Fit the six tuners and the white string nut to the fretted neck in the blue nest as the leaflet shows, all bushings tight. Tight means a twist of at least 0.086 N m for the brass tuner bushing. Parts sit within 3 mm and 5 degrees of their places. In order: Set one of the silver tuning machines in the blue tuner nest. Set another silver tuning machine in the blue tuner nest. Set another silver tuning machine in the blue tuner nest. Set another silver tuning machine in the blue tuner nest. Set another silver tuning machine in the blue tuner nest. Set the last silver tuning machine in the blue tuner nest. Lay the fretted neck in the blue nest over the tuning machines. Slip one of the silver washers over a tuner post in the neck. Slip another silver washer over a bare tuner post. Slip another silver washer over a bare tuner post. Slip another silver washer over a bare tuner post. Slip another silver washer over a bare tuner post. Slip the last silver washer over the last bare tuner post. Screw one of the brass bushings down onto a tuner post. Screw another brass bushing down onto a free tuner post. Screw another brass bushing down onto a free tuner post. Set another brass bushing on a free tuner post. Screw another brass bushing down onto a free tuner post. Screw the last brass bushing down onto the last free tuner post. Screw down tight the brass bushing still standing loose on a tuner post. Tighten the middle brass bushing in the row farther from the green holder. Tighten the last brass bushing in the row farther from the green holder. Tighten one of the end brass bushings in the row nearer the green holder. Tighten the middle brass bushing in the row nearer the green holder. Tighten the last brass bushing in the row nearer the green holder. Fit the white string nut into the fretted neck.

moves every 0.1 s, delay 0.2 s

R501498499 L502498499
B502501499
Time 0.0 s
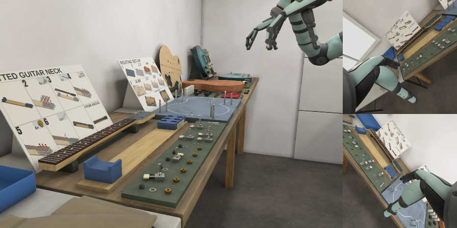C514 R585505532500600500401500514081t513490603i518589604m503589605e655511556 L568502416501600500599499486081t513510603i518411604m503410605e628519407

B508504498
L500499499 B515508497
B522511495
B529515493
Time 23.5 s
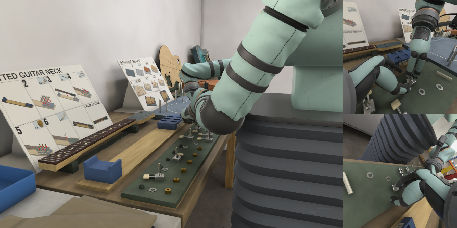C514 R525575523495600499524500403029t513519604i518560606m503560606e589514547 L522573512537571560586499449026t513487604i513434605m505463562e527536398

hold
Rm500499499
Lt500499500i500501500
L501499499
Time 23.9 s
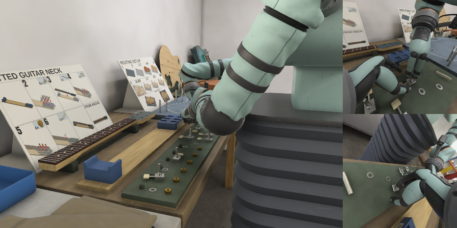C514 R525575523495600499524500403028t513519604i517560606m503560606e589514547 L522573512537571560586499449026t513487604i513434605m505463562e527536398

L502500500500499500500e497498502
Ri500500499 L502501501e497497504
Rm501500500 L502502502500498500500e500498504
L503503502t500495500i500505500e502498505
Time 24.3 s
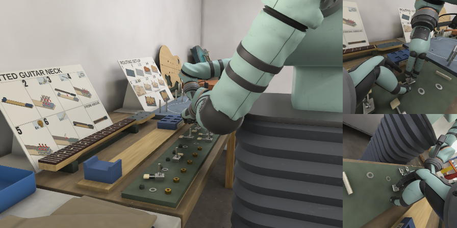C514 R525575523495600499524500403028t513519604i517560605m503559605e589514547 L523574513536571560586499450025t513487604i513435606m505463562e526536399

L504504502500498500500t500498500i500502500e503498506
L504504503500497500500t500494499i500506499e503498507
L504504503501497500500t500499500i499500500e503499507
Ri500500501 L503505503500497500500e504499507
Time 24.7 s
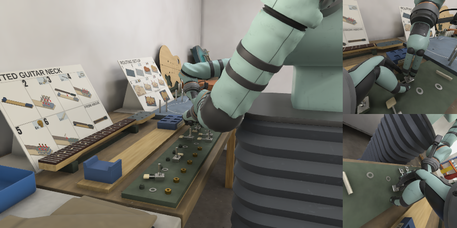C514 R525575523495600499524500403028t513519604i518559605m504559605e589514547 L524576514534571562588499453020t513484604i513438605m505463562e527535401

L503504503500498500500t500502500i500499500e504498508
L504503503500498501500t499500500e503498507
L504503502500498500500e502498506
L502502501e500498505
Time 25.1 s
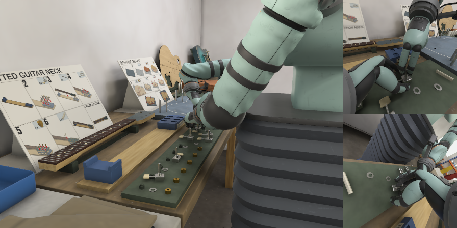C514 R525575523495600499524500403028t513519604i518559606m504560605e589514547 L525579516532571563590499456020t513483604i513438605m505463562e529535404

R500498499 L501499500500499500500e498497504
L501499499e498498502
Le500499501
hold
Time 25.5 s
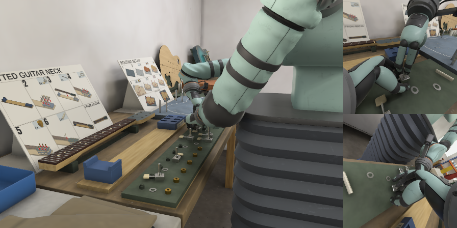C514 R524575523495600499524500403028t513519604i518559606m504560605e588514547 L526580517531571564591499458019t512483604i513439605m505463562e529534405

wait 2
Lt500496500i499504500
hold
Li500504500
Ri499501499 Lt500497500i500505500
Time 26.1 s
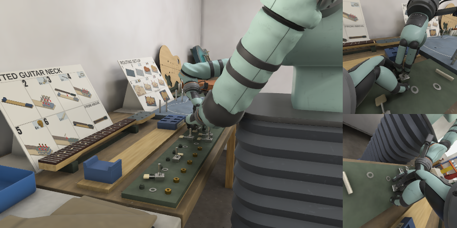C514 R525575523495600499524500403028t513519604i518559606m504560605e588514547 L526580517531571563591499458017t512481604i513440605m505463562e529534405

Lt500497500
Rm500500499 Lt500497500i500505500
Lt500497500i500499500
Lt500497500
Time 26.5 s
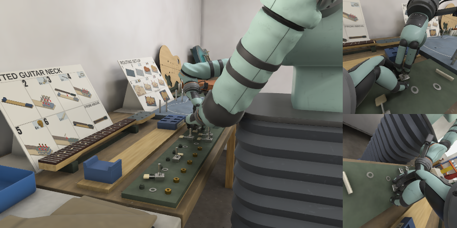C514 R525575523495600499524500403028t513519604i518560605m504560605e588514547 L526580517531571563591499458011t513478604i512444605m505463562e529534405

Lt500497500
Ri500500501m500500501 Lt500497500
Lt500496500
Ri500499501
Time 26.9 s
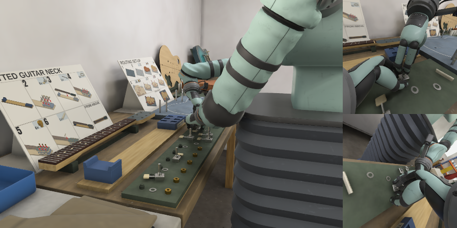C514 R524575523495600499524500403029t513519604i517560605m503560604e588514547 L526580517531571563591499458009t513475604i513443605m505463562e529534405

Li501505499
Lt501492497i502511497m500500498
Lt502486495i503517495m500500497
Rm500499500
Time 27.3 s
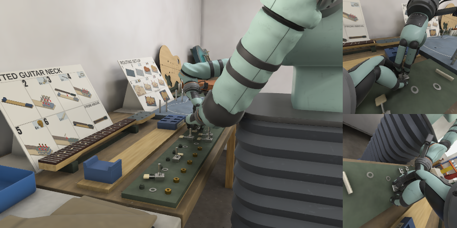C514 R524575523495600499524500403028t513519604i518560606m503560605e588514547 L526580517531571563591499458007t513473605i513443605m505463562e529534405

R501498499 Lt502486495m500500497
R501496499i500499499 Lm500500497
R501495499 Li501515495
R501494499 Lm500500497
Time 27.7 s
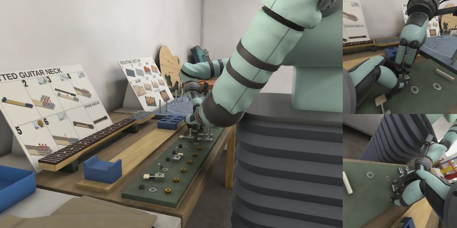C514 R525574523495600499524500403028t513519604i518560606m503559606e589514548 L526580517531571563591499458005t513472604i514445605m505463559e529534405

R500493499
R500493498i499501500m501500499
R501493498 Lm500500498
R501492499
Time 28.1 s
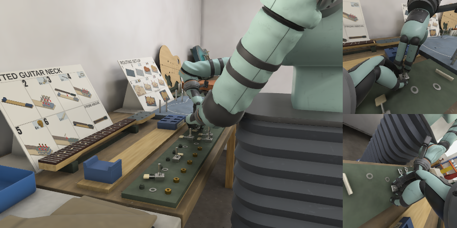C514 R525572523495600499524500403028t513519604i518559605m503559606e589513548 L526580517531571563591499458005t513472604i513445605m505463555e529534405

R501491499
R500490499i500501500 Lm500499499
R500490499i501500500
R501492499
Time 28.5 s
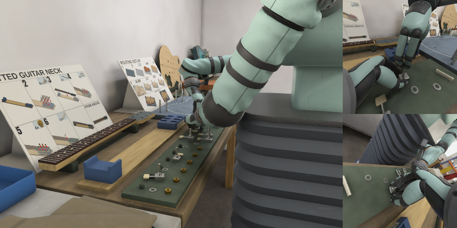C514 R525569523495600499524500403028t513519604i517559605m504559605e589511550 L526580517531571563591499458005t513472604i513445605m505463554e529534405

R501494499
R500495499
hold
hold
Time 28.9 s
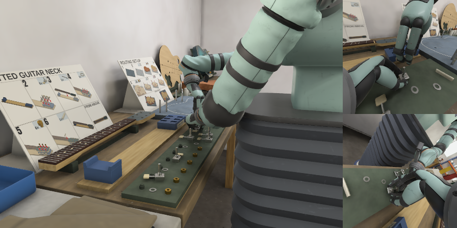C514 R525567523495600499524500403028t513519604i518560605m504559605e589510550 L526580517531571563591499458006t513472604i513445605m505462553e529534405

R501499498
hold
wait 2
L501499499t501489497i502511497e496497502
Lt500496499i500504499e496497502
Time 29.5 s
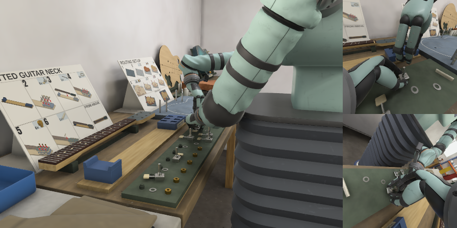C514 R525567523495600499524500403028t513519604i518560605m504559605e589510550 L526580517531571563591499458006t513472604i513445605m505462553e529534405

Lt500501500i500499500
Lt500501500i500499500
Lt500502500i500498500
Lt500502500i500498500
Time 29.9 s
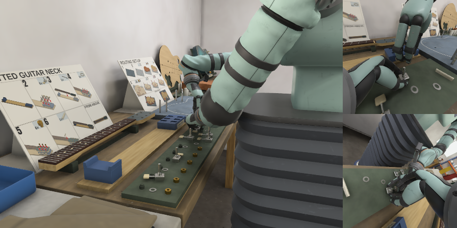C514 R525567523495600499524500403028t513519604i518560605m504559605e589510550 L526580517531571563591499458009t513474604i513443605m505462553e528533406

Lt500508500i500494500m500500501
Lt500509500i500493500m500501504
Lt500508500i500496500m500500505
Lt500505500m500500505
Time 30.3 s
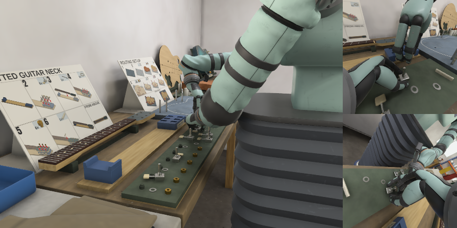C514 R525567523495600499524500403028t513519604i518560605m504559605e589510550 L526580517531571563591499458017t513480604i513438605m505463554e528533406

Lm500500505
Lm500501504
hold
hold
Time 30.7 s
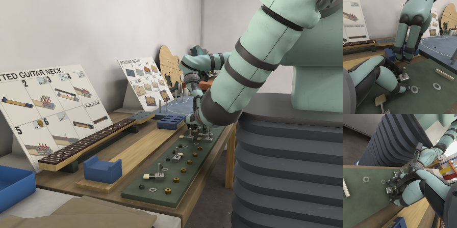C514 R525567523495600499524500403028t513519604i518560605m504559605e589510550 L526580517531571563591499458022t513485604i513437605m505463561e528533406

L500497497m500500501
L499495496t500501500i500499500e492497498
L497493493e486494497
L496490491t500502500i500498500e482493494
L496487489e480493492
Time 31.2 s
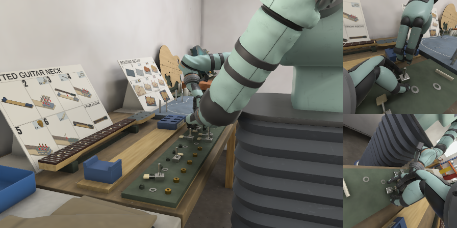C514 R525567523495600499524500403028t513519604i518560605m504559605e589510550 L525579516531571563591499458022t513485604i513436605m505464562e524532404

L495484486t500502500i500498500e479492490
L493481484e480493486
L493478481t500503500i500498500e482495482
L491475477i500498500e481496478
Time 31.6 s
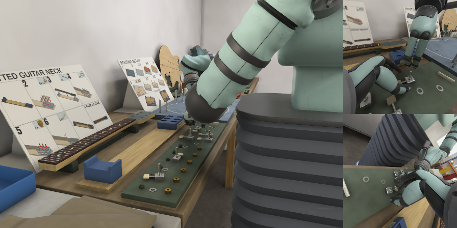C514 R525567523495600499524500403028t513519604i518560605m504559605e589510550 L523573511531571564591499458025t512487604i513434605m505464562e515529399

L489473474i500498500e480494475
L488471472t500502500i500498500e480492474
L487469472t500502500i500498500e481490474
L486469472499500501500t500503500i500497500e481487476
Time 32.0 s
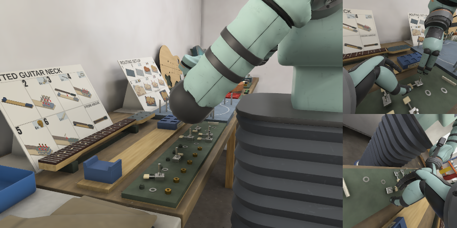C514 R525567523495600499524500403028t513519604i518560605m504559605e589510550 L517561499530571563591499458029t512489604i513432605m505464562e507527388

L485469472498500501500e480484477
L482471473497500501500i500498500e480481479
L479473473495500502500t500502500i500498500e480477480
L477473473494500502500e480474481
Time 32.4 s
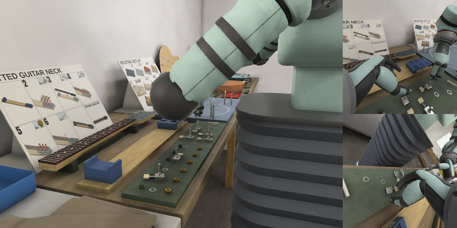C514 R525567523495600499524500403028t513519604i518560605m504559605e589510550 L511549488529573562591499458032t512492604i513430605m505464562e498520377

L477475472493499502500t500502500i500498500e480472481
L476476472492499503500
L475475472492500503500t500502500i500498500
L475474473493500503500t501502500
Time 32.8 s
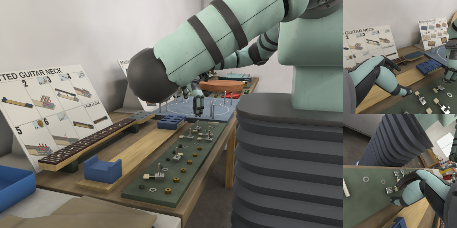C514 R525567523495600499524500403028t513519604i518560605m504559605e589510550 L501539476526579555591498459035t512493604i512428605m505464562e490508368

L476474473493499503500
L476475472492499503500i500499500
L475475472492499503500t500502500i500498500
L475475473493499503500
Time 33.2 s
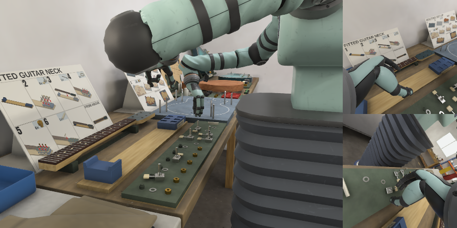C514 R525567523495600499524500403028t513519604i518560605m504559605e589510550 L490529464522586546592498460038t513495604i512426605m505464562e485495359

L476474474493499503500
L477475474492499503500t500501500
L477475473492499503500t500502500i500499500
L478475472493499503500
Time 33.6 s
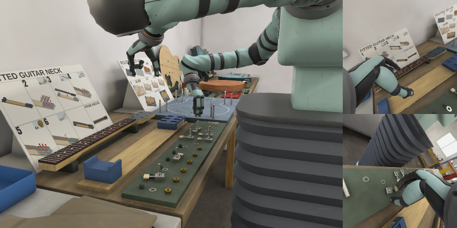C514 R525567523495600499524500403028t513519604i518560605m504559605e589510550 L479518451517592536592498462040t513497604i512424605m505464562e484481350

L478475472493499503500i500498500
L477475473492499503500
L476476473492499503500t500501500i500498500
L476476473493499503500
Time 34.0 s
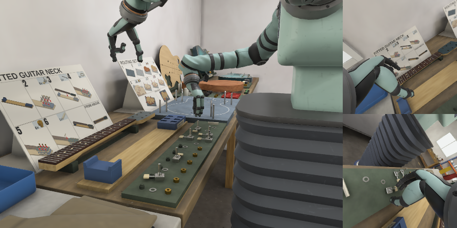C514 R525567523495600499524500403028t513519604i518560605m504559605e589510550 L468508439513596526593498463043t513499604i512423605m505464562e486469342

L477476474493499503500t500502500
L477476473493499503500t500501500i500499500
L477476473493499503500t500502500i500498500
L477476474492499504500t500501500
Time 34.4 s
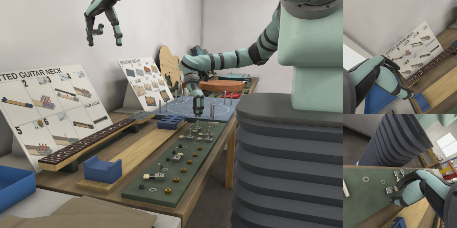C514 R525567523495600499524500403028t513519604i518560605m504559605e589510550 L457498427508598515594498465045t513500604i512422605m505464562e489461337

L477477475493499504500t500501500
L480479477494499503500
L484482479494499502500
L490487486496499502500
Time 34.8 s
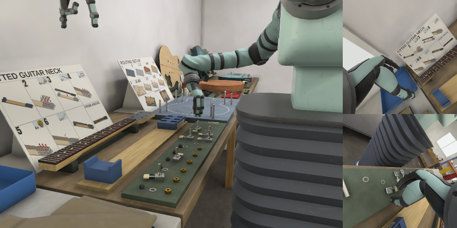C514 R525567523495600499524500403028t513519604i518560605m504559605e589510550 L446488415503600505594499466047t513502604i512420605m505464562e492456334

L494492492
L498496496499500501500
L500498498
hold
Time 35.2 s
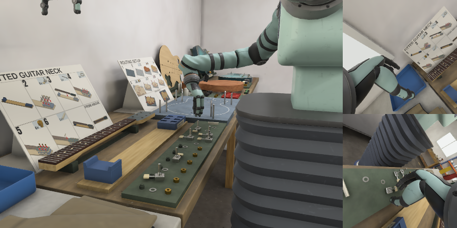C514 R525567523495600499524500403028t513519604i518560605m504559605e589510550 L442484409501600500594499467047t513502604i512420605m505464562e492455334

hold
hold
hold
L502499500
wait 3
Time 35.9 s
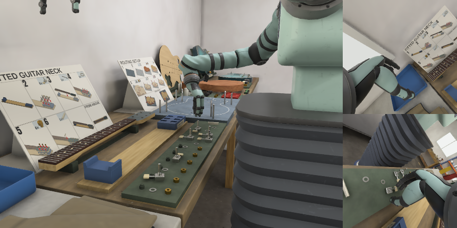C514 R525567523495600499524500403028t513519604i518560605m504559605e589510550 L442484409501600500594499467047t513502604i512420605m505464562e492455334

R501499499500501500500
R501499499500504500500
R501498499500508500500
R501498499500512500500
R501499498499515500500
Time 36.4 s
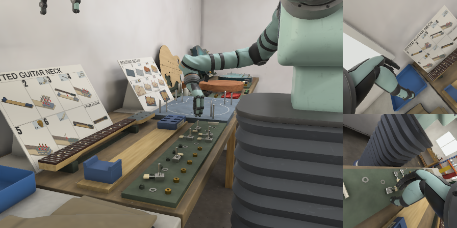C514 R524567523496600499520500402028t513519604i518560605m504559605e591510550 L442484409501600500594499467047t513502604i512420605m505464562e492455334

R501499498499517500500i500501500m499501500e514506497
R502499498499517500500
R501498497499517500500t500499500
R501499498499518500500
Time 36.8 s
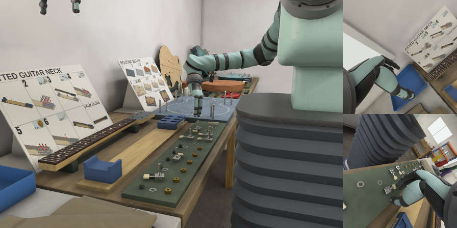C514 R525567522496600499496499400028t513519604i518560605m504560605e597512550 L442484409501600500594499467047t513502604i512420605m505464562e492455334

R501499498499518500500
R501498497499518500500
R501498498499518500500m500501500
R501499498499517500500
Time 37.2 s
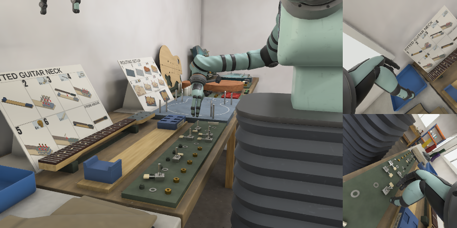C514 R524566521496600499469498405030t513518604i518560605m503560605e604512549 L442484409501600500594499467047t513502604i512420605m505464562e492455334

R501499497500517500500t500499500i500501500
R501499497500518499500
R501499498499518499500
R501498498499518500500
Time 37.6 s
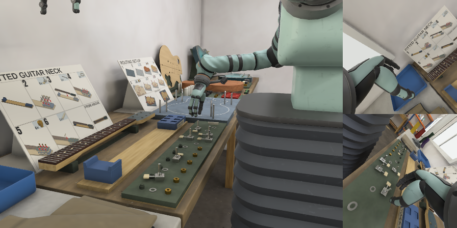C514 R524566520497600499444498417031t513518604i518561605m503561605e609512548 L442484409501600500594499467047t513502604i512420605m505464562e492455334

R501498497500518500500
R501499497500517500500e511506493
R501499498499517500500t500499500i500501500m500501500e510508492
R501499498499518500500e510508492
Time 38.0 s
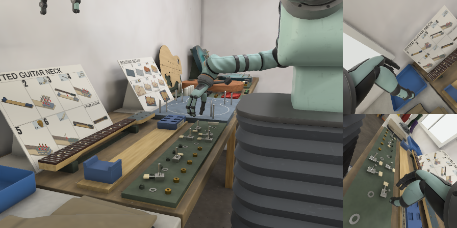C514 R524566520497600499423498436031t513517604i518561605m503561605e614514546 L442484409501600500594499467047t513502604i512420605m505464562e492455334

R501499497500518500500e509509491
R501498497500517500500e507511489
R502499498500517499500
R501499497500518499500
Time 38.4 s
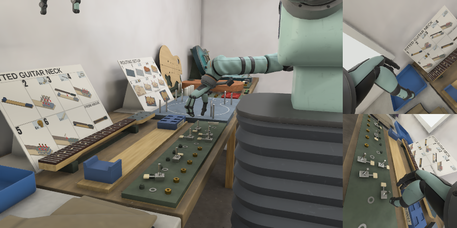C514 R524566519498600499409497459033t512517604i518562605m503562605e618517542 L442484409501600500594499467047t513502604i512420605m505464562e492455334

R501499497500518500500t500499500m500501500
R501499498500518500500
R501499498500518500500i500501500
R501498497501518500500
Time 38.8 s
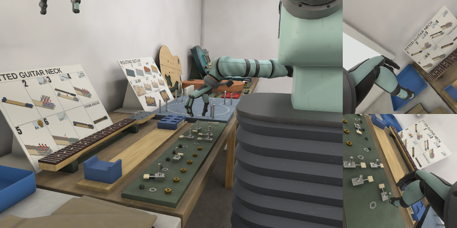C514 R524567518498600499401498486034t512516604i518562605m503563605e621524536 L442484409501600500594499467047t513502604i512420605m505464562e492455334

R501498497501518499500
R501499498500517499500
R501499498500517500500
R501501498500516500500
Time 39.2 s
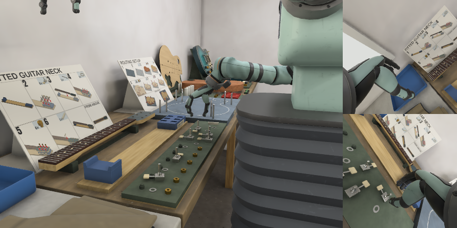C514 R524566518499600499401499514035t512516604i518563605m503563605e620531527 L442484409501600500594499467047t513502604i512420605m505464562e492455334

R501502498500514500500
R501506498500510500500
R501510498501506500500t500501500
R501511499501503499500t501500500i500499500
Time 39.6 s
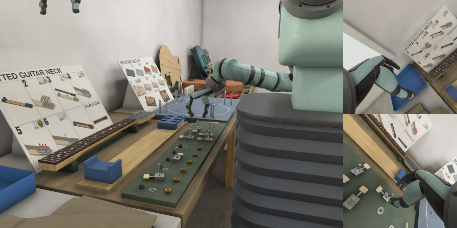C514 R525568517499600499407499536035t512516604i518563605m503563605e619537519 L442484409501600500594499467047t513502604i512420605m505464562e492455334

R501511500
R501508501500501500500
R501504500
R501501500
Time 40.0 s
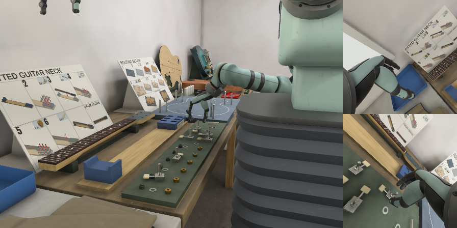C514 R525573517500600500408500540034t513516604i518563605m503563605e620538516 L442484409501600500594499467047t513502604i512420605m505464562e492455334

hold
hold
R501500499
R501501499t500501500m500499500
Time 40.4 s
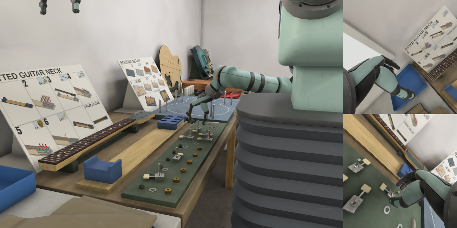C514 R525574517500600500409500540034t513516604i518562605m503563605e620538516 L442484409501600500594499467047t513502604i512420605m505464562e492455334

R501503500t500504500i500498500
R501504501t500502500i500499500
R501506501500499500500t500503500i500499500
R501507500t500508499i500495500m500497500
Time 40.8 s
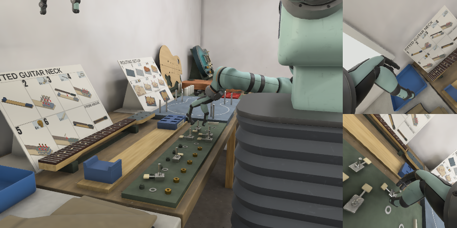C514 R525576517500600500409500540031t513518604i518561605m503562605e620538516 L442484409501600500594499467047t513502604i512420605m505464562e492455334

R501506500t499501500i500500501m501500500
R501504500t500505499i500496500m500498500
R501503500t500496500i500501500
Ri500501500m500499501
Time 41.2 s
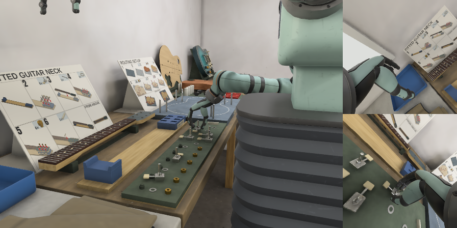C514 R525579517500600500408500540026t513522604i518559606m504561605e620538516 L442484409501600500594499467047t513502604i512420605m505464562e492455334

R501500500
hold
hold
hold
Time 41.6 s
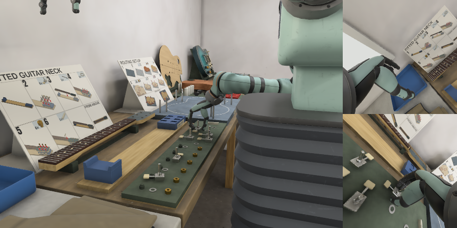C514 R525580517500600500408500540029t513519604i518560606m504560606e620538516 L442484409501600500594499467047t513502604i512420605m505464562e492455334

Rt500504501i500494500m500494500
hold
Rt500504500i500494499m500494499
Rt500505500i500494500m500494500
Rt500505500i500495500m500494500
Rt499500500i500499500m500497500
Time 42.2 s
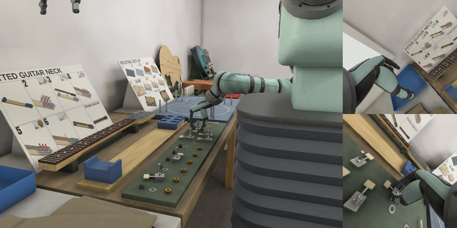C514 R525580517500600500408500540019t513522605i518554605m504554605e620538516 L442484409501600500594499467047t513502604i512420605m505464562e492455334

Rt500506498i499497498m500499498
Rt501513496i499494497m500497497
Rt501518494i499491496m500496497
Rt501516495i500491497m500495498
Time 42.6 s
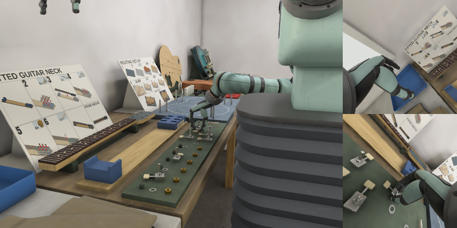C514 R525580517500600500408500540017t513523605i518552605m503552605e620538516 L442484409501600500594499467047t513502604i512420605m505464562e492455334

Ri500490497
R501497500m500494498
R501495500
R500492500
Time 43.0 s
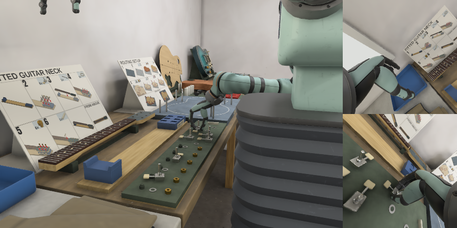C514 R525580517500600500408500540015t513525604i518552605m503552605e620538516 L442484409501600500594499467047t513502604i512420605m505464562e492455334

R500488500500499501500
R500486500500498501500
R499486500500496500500
R497488501500492500500
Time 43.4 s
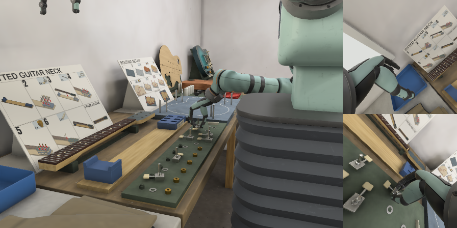C514 R525576517499600500408499539015t513524604i518552605m503552605e620537517 L441484409501600500594499467047t513502604i512420605m505464562e492455334

R496492503500488500500
R494495505500485499500
R492496505500483499500
R492497504499482500500
